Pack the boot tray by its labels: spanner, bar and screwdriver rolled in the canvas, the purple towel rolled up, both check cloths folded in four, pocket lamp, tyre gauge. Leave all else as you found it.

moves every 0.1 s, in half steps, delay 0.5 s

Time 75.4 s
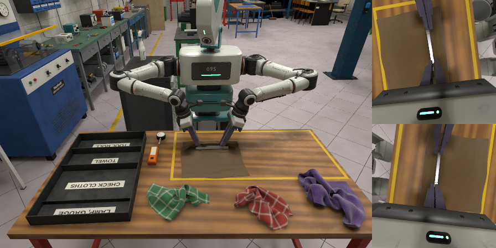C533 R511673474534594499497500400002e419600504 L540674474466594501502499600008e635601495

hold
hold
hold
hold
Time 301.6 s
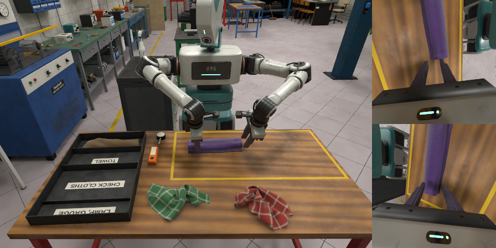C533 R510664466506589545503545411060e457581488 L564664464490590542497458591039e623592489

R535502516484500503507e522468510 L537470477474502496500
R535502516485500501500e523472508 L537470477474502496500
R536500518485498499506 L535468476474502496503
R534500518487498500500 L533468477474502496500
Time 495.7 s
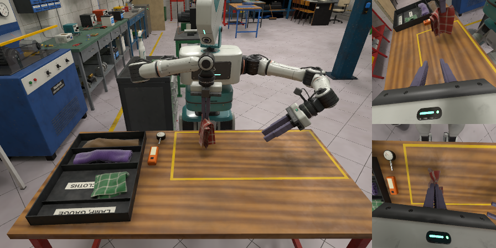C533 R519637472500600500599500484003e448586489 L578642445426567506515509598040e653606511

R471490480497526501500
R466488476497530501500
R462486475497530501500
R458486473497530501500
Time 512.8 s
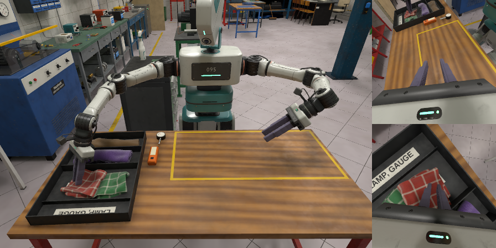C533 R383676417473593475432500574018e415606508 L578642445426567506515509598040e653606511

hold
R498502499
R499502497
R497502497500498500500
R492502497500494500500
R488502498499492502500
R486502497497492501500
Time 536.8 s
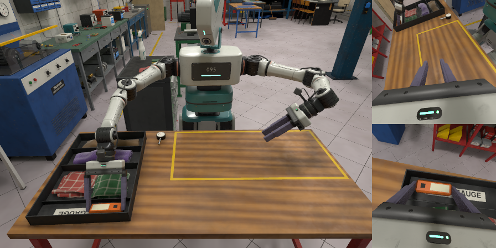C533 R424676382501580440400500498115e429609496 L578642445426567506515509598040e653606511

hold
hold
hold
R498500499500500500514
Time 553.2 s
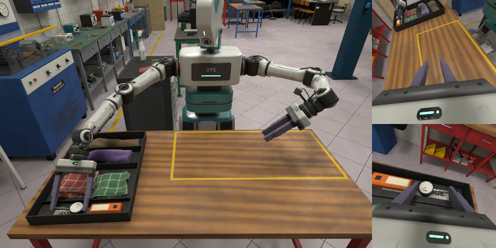C533 R392673381494564423401488498100e425616500 L578642445426567506515509598040e653606511

R500504500
hold
R500500500
hold
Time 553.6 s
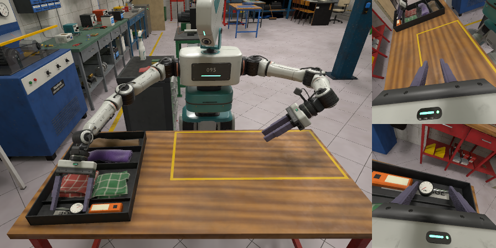C533 R391674381494564423401488498100e425617500 L578642445426567506515509598040e653606511

hold
hold
hold
hold
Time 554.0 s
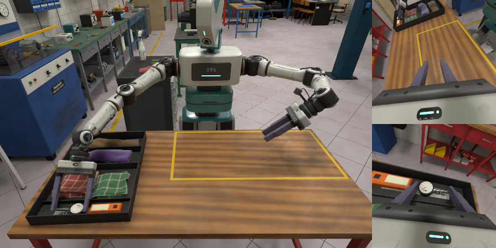C533 R391674381494564423401488498100e426617499 L578642445426567506515509598040e653606511

R500500500500500500514
R500500500500500500504
R500500500500500500508
hold
R498500499
hold
R500500500
R499494502
R501486504
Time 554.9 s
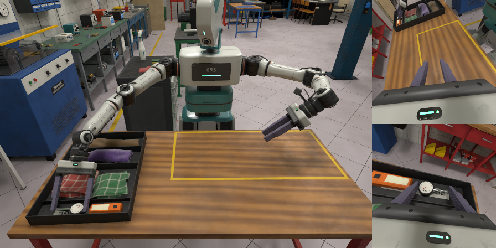C533 R392674381494564424401488498105e426617499 L578642445426567506515509598040e653606511

R501476509
R502468513
R502464520
R503460522500500500505
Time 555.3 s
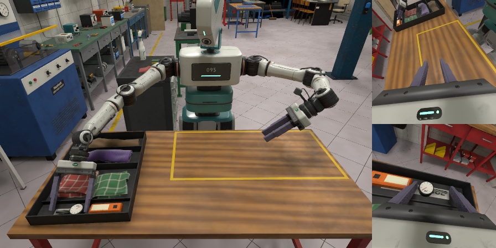C533 R391674381494564424401488498108e427617499 L578642445426567506515509598040e653606511

R505460523
R504462525501498498503
R506464527
R506468532503500499500
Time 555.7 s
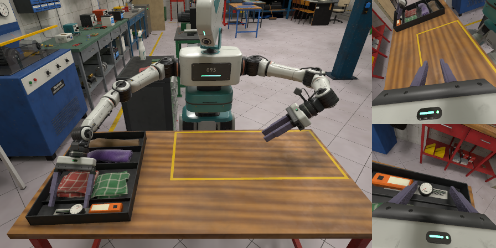C533 R391670382494564424401488498108e420612504 L578642445426567506515509598040e653606511

R509468537504500499500
R512466540507500498503
R516466546509500499500
R518468553511500497505
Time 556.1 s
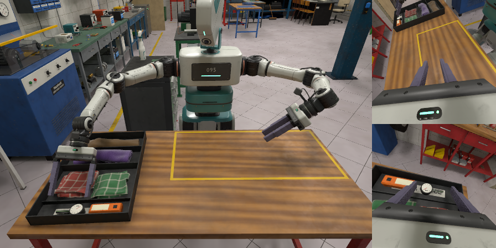C533 R392661387494564423401488498113e412605511 L578642445426567506515509598040e653606511

R521468556514500496500
R523466556516502497507
R526464561518502497500
R526466566518500497500
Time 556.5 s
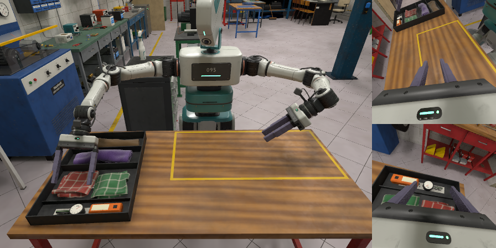C533 R394653395494566425401489498111e406598520 L578642445426567506515509598040e653606511

R526468566518500497500e492482531
R528470566520500496503
R530468567521500494500
R530470567523502495500
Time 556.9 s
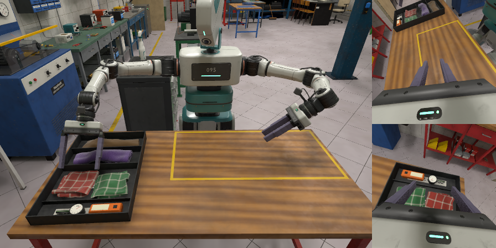C533 R398647406495572431400491498118e402594528 L578642445426567506515509598040e653606511

R530470567522502497500
R530470567520500496503
R529472565520500496500
R526474559522500497500
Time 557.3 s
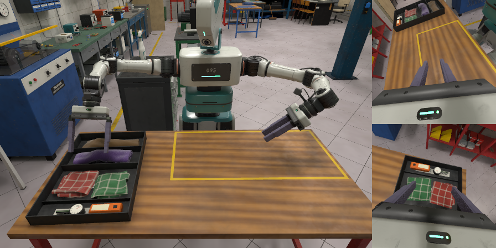C533 R404638422495581442400493498121e399591536 L578643445426567506515509598040e653607511

R524478554520500496500
R523478550518500496503
R523480546518502496500
R521484539518502497500e506480496
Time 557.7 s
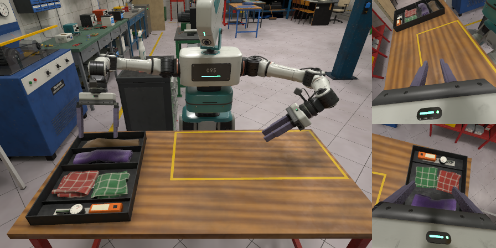C533 R411632437497589454400496498124e399589540 L578642445426567506515509598040e653607511

R515488532515500499500e506480496
R511490525513500498500
R506494515
R503496503503500499500
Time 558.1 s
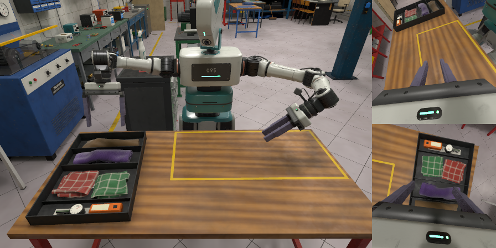C533 R415627447498594466400498498127e399587541 L578642445426567506515509598040e653607511

hold
R500500500
hold
hold
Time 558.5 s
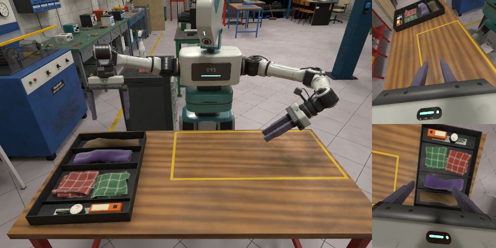C533 R419623456500598478400500499127e400584540 L578642445426567506515509598040e653606511

hold
hold
hold
hold
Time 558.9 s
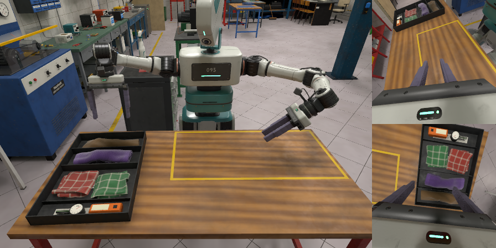C533 R420623457500598479400500499127e400583539 L578642445426567506515509598040e653606511

hold
hold
hold
hold
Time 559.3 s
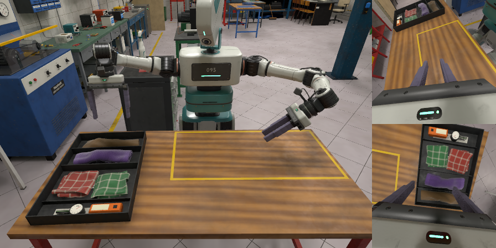C533 R420623457500598479400500499127e400583539 L578642445426567506515509598040e653606511

hold
hold
hold
hold
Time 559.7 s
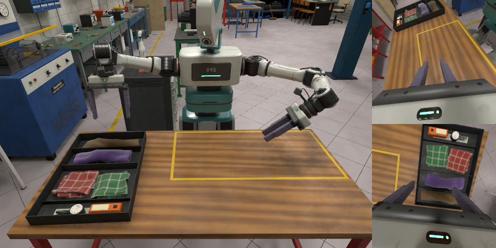C533 R420623457500598479400500499127e400583539 L578642445426567506515509598040e653606511

done
